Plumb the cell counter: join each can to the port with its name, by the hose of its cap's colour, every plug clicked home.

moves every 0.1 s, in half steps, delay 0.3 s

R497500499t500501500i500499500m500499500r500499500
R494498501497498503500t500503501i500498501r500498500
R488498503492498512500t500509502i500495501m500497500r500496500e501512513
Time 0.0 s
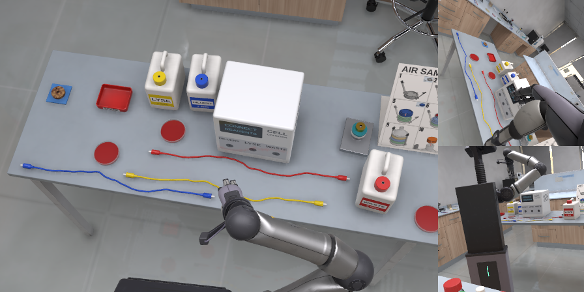C565 R490817356500600500478500597081t513490603i518589604m503590605r489590602e558812317

R481496506486496523500t500504501m500495500r500495500e501520523
R474498511479494533500i500498501m500499500r500495500e503530532
R471498513477492538500t500510501i500495501m500497500r500495500e505536533
R469500513474492541500t500503500i500496500m500496500e504538531
R467498514474492541500t500503500m500490500r500495500
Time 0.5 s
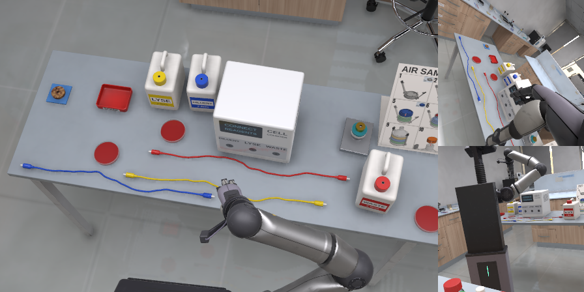C565 R488817356494600496476502597077t513496605i518584605m503587605r490586602e558814318

R465498515472492542500t500501499i500498499m500494500r500495500
R465498515475492543500i500497499m500495500r500495500
R467500514475494543500t500503500i500495500m500495500r500495500
R470500515475496543500t500504500i500495500m500495500r500495500
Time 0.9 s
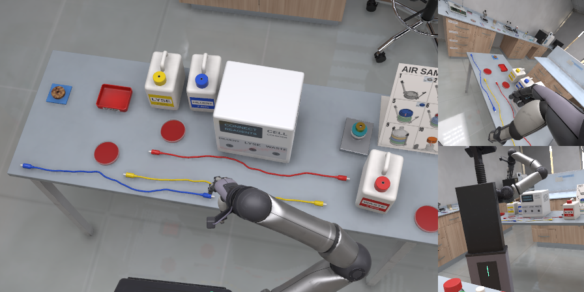C565 R483816358472594481470510595068t513500605i518580606m503582605r490581602e559819324

R472500516473498544500t500505500i500494500m500494500r500495500
R471500519473500544500t500509500i500495500m500495500r500495500
R472500521475502543500t500504500i500495500m500495500r500495500
R473498523475504543500t500503500i500495500m500495500r500495500
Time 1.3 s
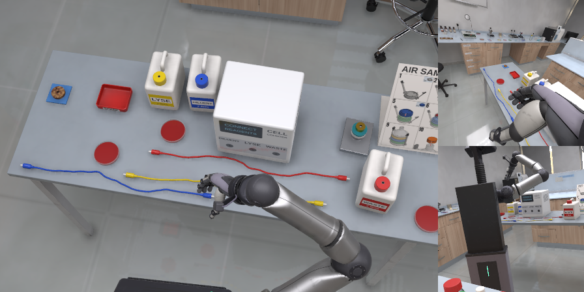C565 R477816360451581466463516592059t513503605i518575605m503575605r490574602e560824325

R474498526475506543500t500503500i500495500m500495500r500495500
R477500527475508543500i500495500m500495500r500495500
R478500529475510543500t500504500i500495500m500495500r500495500
R480500528474512541500t500504500i500495500m500496500
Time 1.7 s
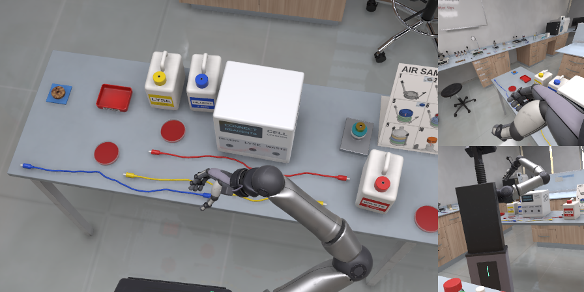C565 R472815363433560456459520589047t513509605i518569605m503569605r490568602e561828325

R480500530474512541500t500504500i500496500m500496500r500497500
R480500530473516540500t500504500m500498500
R483500531473518540500
R484500535473520538500t500510498i500494499m500497499
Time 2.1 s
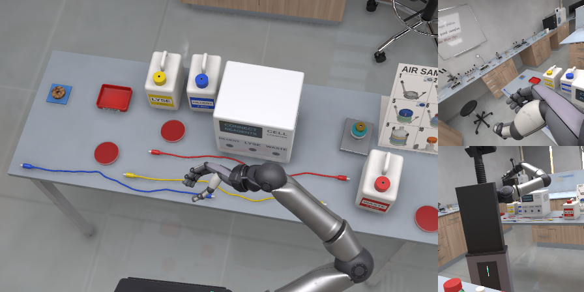C565 R468815368419534452458523588037t513513605i518563605m503563605r490563602e563833324

R488500538475522537500t500504499i500498500m500499500
R491502539474524535500t500501500i500501500m500501500
R492504538474526535500t500497501m500501501
R492508536473526533500m500501500
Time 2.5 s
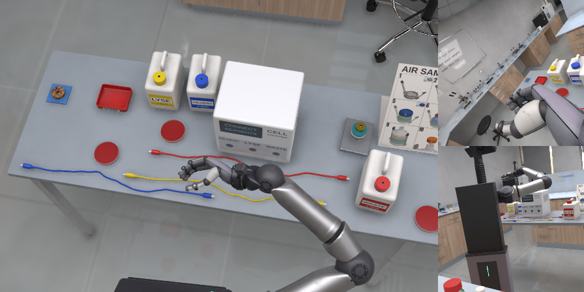C565 R465814373410506458461527588030t513518605i518560605m503561605r490561602e564836324

R492508536472526532500
R492512536471528530500
R494514537471530530500
R495516535473528524500
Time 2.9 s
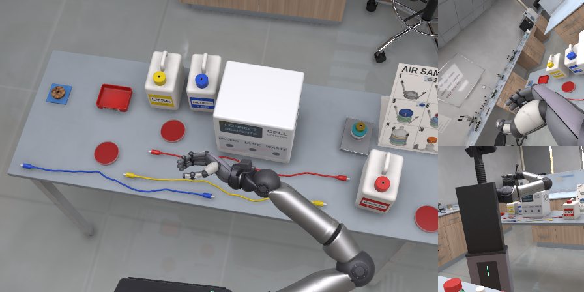C565 R463814381406481472467533588029t513519605i518561605m503561605r490561602e564838323

R495512524478520520500
R494510518483514516500
R497508514486512513500e493440488
R498510516485514511500e487426486
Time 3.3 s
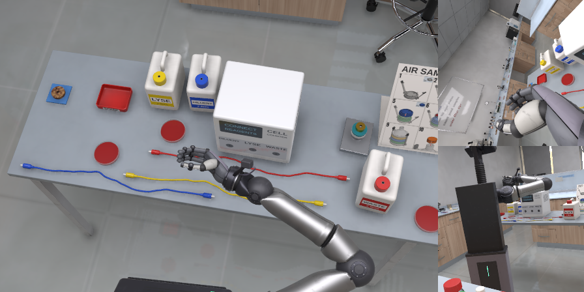C565 R463816388408462492475543587030t513518605i518561605m503561605r490561602e564838323

R502512521482520514500e478412485
R504520531473526518500e469416494
R506526539469532520500e461414499
R504532540467534519500e452416505
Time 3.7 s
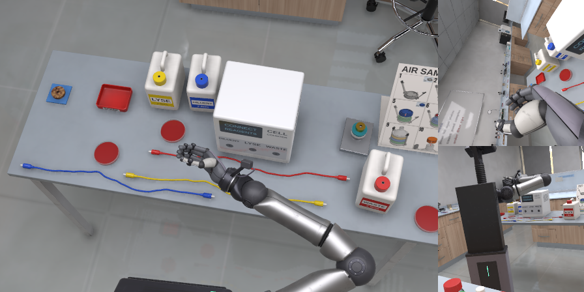C565 R462817391411454503478549585030t513518605i518561605m503561605r490561602e563829322

R503534538466536517500e447422509
R503536538466534517500e445428513
R506538539466534517500e443436514
R507540536465534515500e439442515
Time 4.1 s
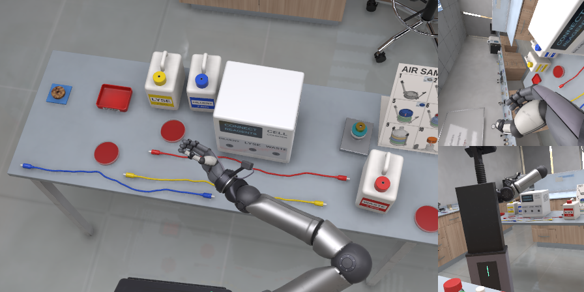C565 R464821397419447525485560579030t513518605i518561605m503561605r490561602e557815322

R508540534464534513500
R507540532462534514500
R506540530462532512500
R506542528462532512500
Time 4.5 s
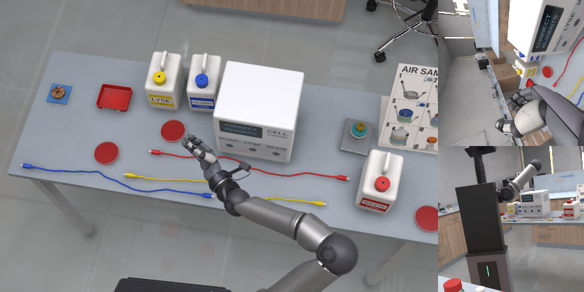C565 R465827404432448551493574567030t513518605i518561605m503561605r490561602e548804324

R505544526461532510500
R506546524461532510500
R504546520460530508500
R503548516459530507500
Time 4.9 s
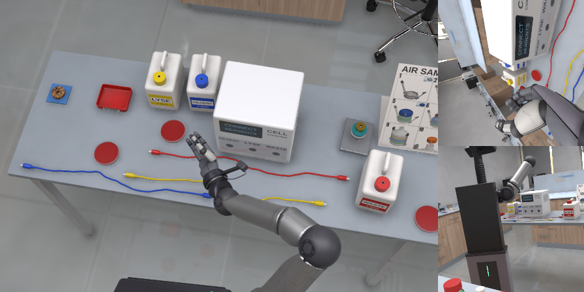C565 R467835410447457573499587550030t513518605i518561605m503561605r490561602e538796326

R502550514459528505500e409464495
R502552514459528505500e402466494
R503552512457526505500
R504552509457526505500
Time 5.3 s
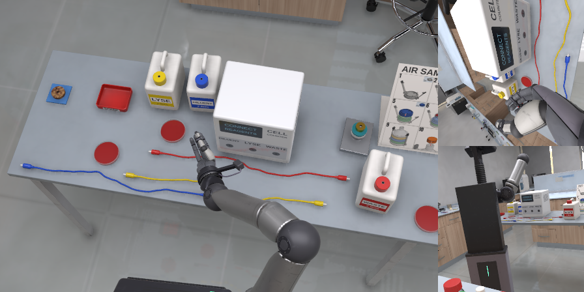C565 R469843415464473589501596529030t513518605i518561605m503561605r490561602e526790327

R502546506462522503500
R501540502468518503500e374490480
R500532500475516502500e408500489
R503534501475516502500e479510518
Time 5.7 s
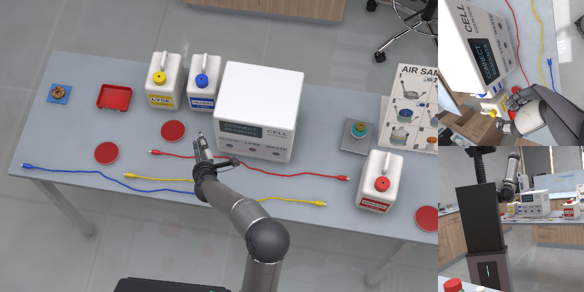C565 R470853417479496598501600504030t513518605i518561605m503561605r490561602e509785326

R504544500466518502500e550524550
R506558498457518501500e585536572
R506564493451520502500
R502564490451518502500
